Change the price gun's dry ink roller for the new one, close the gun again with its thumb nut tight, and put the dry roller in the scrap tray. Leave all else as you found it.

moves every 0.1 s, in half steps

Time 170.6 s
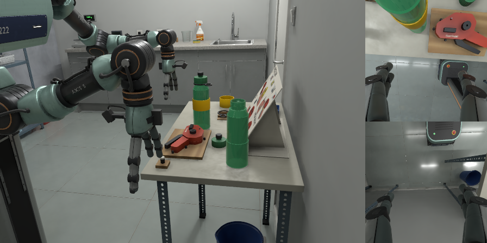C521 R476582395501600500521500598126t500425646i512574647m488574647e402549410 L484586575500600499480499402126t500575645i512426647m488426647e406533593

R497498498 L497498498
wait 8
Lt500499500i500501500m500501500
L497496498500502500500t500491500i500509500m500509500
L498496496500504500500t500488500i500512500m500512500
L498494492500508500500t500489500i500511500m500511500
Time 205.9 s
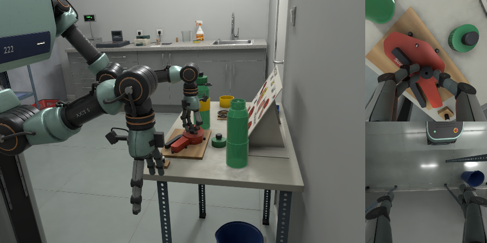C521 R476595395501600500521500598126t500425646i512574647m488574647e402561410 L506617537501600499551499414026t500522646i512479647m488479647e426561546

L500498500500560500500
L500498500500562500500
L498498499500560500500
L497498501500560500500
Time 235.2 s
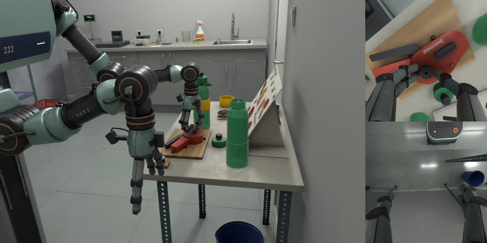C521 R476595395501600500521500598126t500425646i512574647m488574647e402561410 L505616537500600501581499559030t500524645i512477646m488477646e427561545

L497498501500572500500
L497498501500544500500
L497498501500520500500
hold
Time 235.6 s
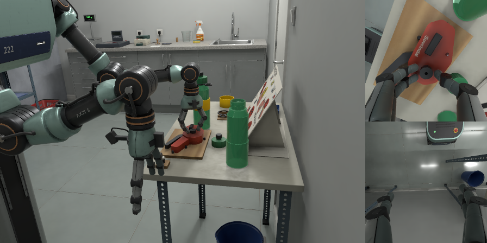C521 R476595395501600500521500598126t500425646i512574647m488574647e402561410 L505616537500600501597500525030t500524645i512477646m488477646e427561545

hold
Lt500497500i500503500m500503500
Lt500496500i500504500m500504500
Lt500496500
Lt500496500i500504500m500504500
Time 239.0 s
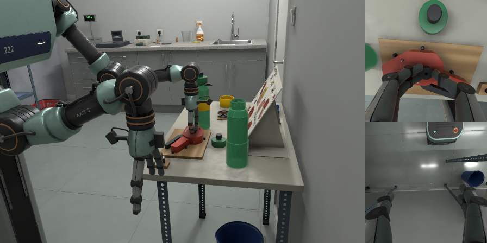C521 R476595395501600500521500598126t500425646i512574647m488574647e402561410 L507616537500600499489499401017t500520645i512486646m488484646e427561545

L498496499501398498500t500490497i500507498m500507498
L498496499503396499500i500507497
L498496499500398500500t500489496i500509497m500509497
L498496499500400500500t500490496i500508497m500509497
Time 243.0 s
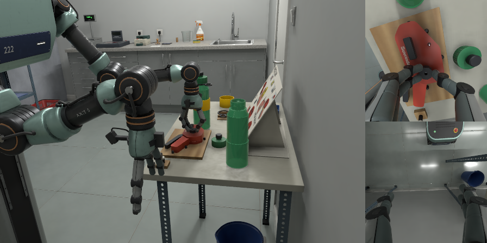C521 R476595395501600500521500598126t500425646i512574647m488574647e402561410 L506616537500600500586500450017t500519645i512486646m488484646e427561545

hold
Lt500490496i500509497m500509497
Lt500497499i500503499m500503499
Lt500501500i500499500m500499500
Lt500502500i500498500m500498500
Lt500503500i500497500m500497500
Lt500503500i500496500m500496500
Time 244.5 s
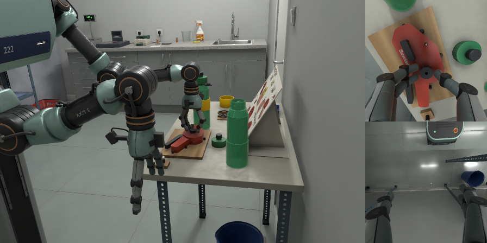C521 R476595395501600500521500598126t500425646i512574647m488574647e402561410 L506616537500600500576500435030t500524645i512477647m488477647e427560545

L497498498500592500500
L496498500500602500500
L497498501498602499500
L497498501498602499500
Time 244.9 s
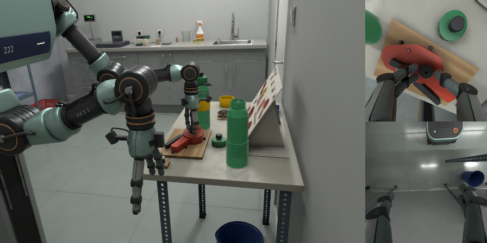C521 R476595395501600500521500598126t500425646i512574647m488574647e402561410 L507616537500600499513499401030t500524645i512477647m488477647e427561545

L498498499500604500500
L498496499500602500500
L498496499500602500500
L497498501500602500500
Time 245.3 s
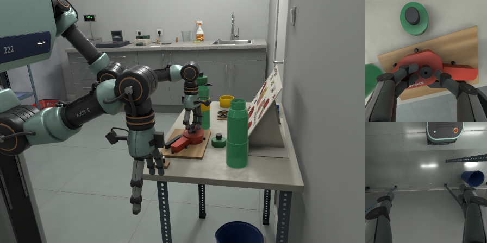C521 R476595395501600500521500598126t500425646i512574647m488574647e402561410 L507615536500600499439499421030t500524645i512477647m488477647e427561545

L497498501500604500500
L497498501500602500500
L497498501500604500500
L498498499499602502500
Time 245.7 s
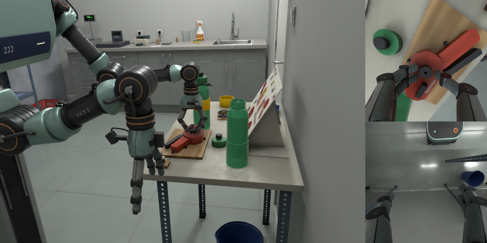C521 R476595395501600500521500598126t500425646i512574647m488574647e402561410 L506616535499600500401499487030t500524645i512477647m488477647e426561545

L498498499499602502500
L498498499500602500500
L497498501500604500500
L498498499500602500500
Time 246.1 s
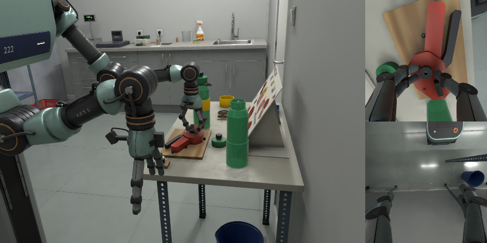C521 R476595395501600500521500598126t500425646i512574647m488574647e402561410 L505616535498600501421498561030t500524645i512477647m488477647e427561545

L498498499500602500500
L498498499499604502500
L497496501499602502500
L497496501498604499500
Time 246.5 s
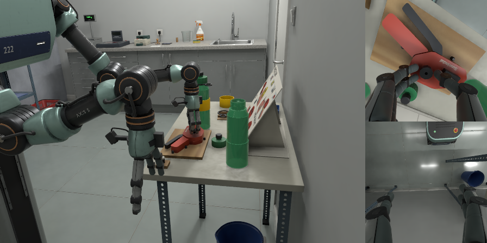C521 R476595395501600500521500598126t500425646i512574647m488574647e402561410 L505616536498600501487499599030t500524645i512477647m488477647e427561545

L498498499500604500500
L498498499500604500500
L498496499500604500500
L497498501500604500500
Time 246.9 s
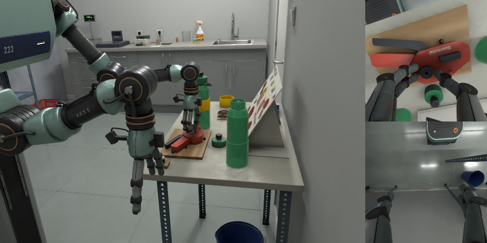C521 R476595395501600500521500598126t500425646i512574647m488574647e402561410 L505616536500600501560499580030t500524645i512477647m488477647e427561545

L497498501500600500500
L497498501500580500500
L497498501500560500500
L498498499500532500500
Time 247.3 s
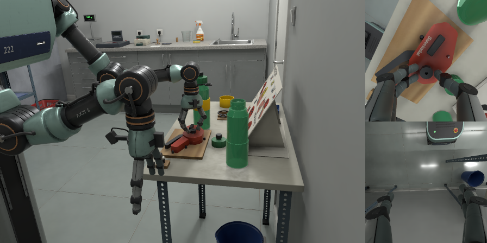C521 R476595395501600500521500598126t500425646i512574647m488574647e402561410 L505616537500600501596499529030t500524645i512477647m488477647e427561545

hold
L498496499
hold
Lt500496500i500505500m500504500
Lt500495500m500505500
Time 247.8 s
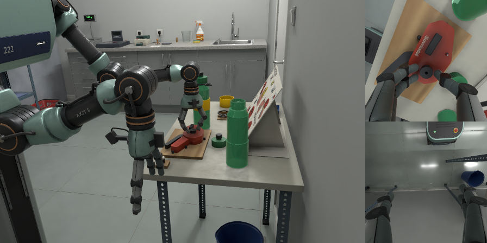C521 R476595395501600500521500598126t500425646i512574647m488574647e402561410 L505616537500600501597499526029t500523646i512478647m488478647e427561545

Lt500495500i500505500
Lt500499500i500505500m500505500
Lt500501500i500505500m500505500
Li500506500m500505500
Lt500495498i500503499m500502499
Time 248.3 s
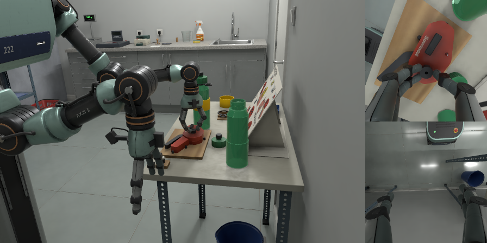C521 R476595395501600500521500598126t500425646i512574647m488574647e402561410 L505615537500600501597500526021t500522646i512484647m488484647e427561545

Lt500487496i500505497m500505498
Lt500481493i500509495m500509496
Li500511495m500510495
Li500512496m500512496
L496498500m500512496
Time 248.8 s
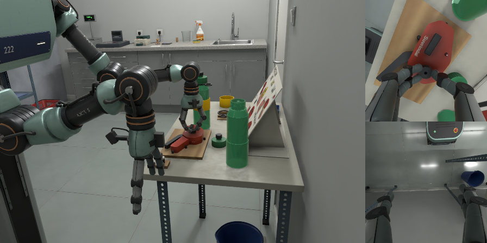C521 R476595395501600500521500598126t500425646i512574647m488574647e402561410 L505616537500600501597499526017t500518645i512484646m488484646e427561545

L496498500500498500500
L497498501500478500500
L497498501500454500500
L498498499500428500500
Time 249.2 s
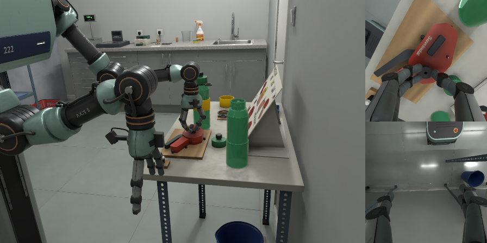C521 R476595395501600500521500598126t500425646i512574647m488574647e402561410 L505616537500600501591499542016t500518645i512485646m488484646e427561545

L498498499500408500500
L498498499500400500500
L498498499500396500500
L497496498501398498500
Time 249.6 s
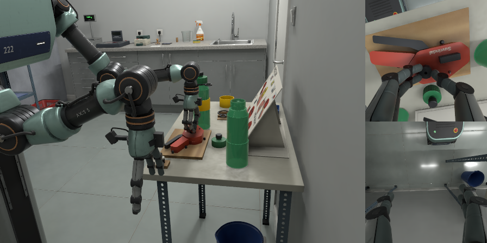C521 R476595395501600500521500598126t500425646i512574647m488574647e402561410 L505615536499600501540499592016t500518645i512485646m488484646e427561545

L497496498501394498500
L498496499500394500500
L498496499500398500500
L498496499500398500500
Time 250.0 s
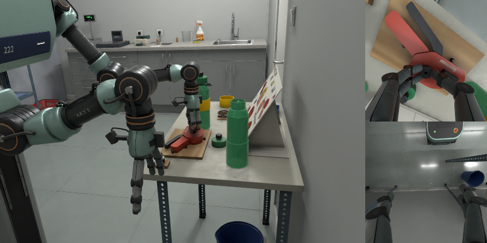C521 R476595395501600500521500598126t500425646i512574647m488574647e402561410 L505615536498600501462498593016t500518645i512485646m488484646e427561545

L498496499500398500500
L497496501501398498500
L497496501501398498500
L497496501501396498500
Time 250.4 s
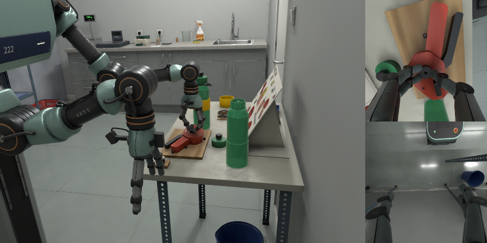C521 R476595395501600500521500598126t500425646i512574647m488574647e402561410 L506615535498600500408499540016t500518645i512485646m488484646e427561545

L498496499500396500500
L498496499500396500500
L498496499501396498500
L498496499501396498500
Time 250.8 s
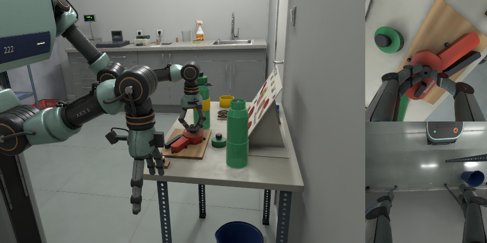C521 R476595395501600500521500598126t500425646i512574647m488574647e402561410 L506615535499600500408499462016t500518645i512485646m488485646e427561545

L498496499501398498500
L498494499500396500500
L498494499500396500500
L497496501501396498500
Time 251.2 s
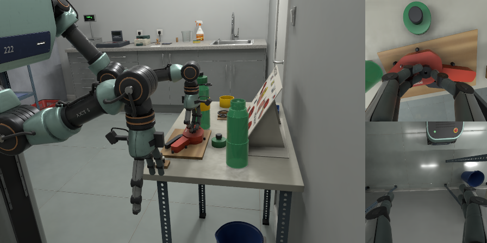C521 R476595395501600500521500598126t500425646i512574647m488574647e402561410 L507615536499600499462499408016t500518645i512485646m488484646e427560545

L497496501501398498500
L497496501501398498500
L498496499500398500500
L498496499500398500500
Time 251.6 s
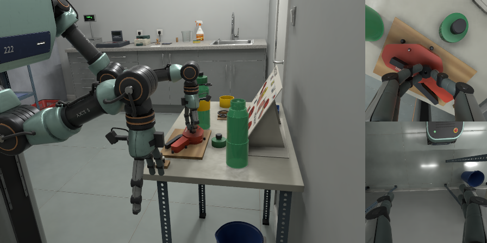C521 R476595395501600500521500598126t500425646i512574647m488574647e402561410 L507615537500600500537499407016t500518645i512485647m488485646e427561545

L498496499500400500500
L498496499501420498500
L498494499501442498500
L497494498500468500500
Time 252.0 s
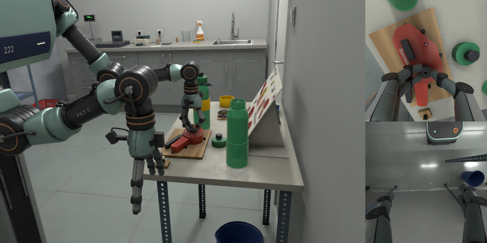C521 R476595395501600500521500598126t500425646i512574647m488574647e402561410 L506615537501600500584499446016t500517645i512485647m488485646e427561545

hold
L497496501t500489496i500510496m500510496
Lt500493498i500507497m500506497
Lt500499500i500502499m500501499
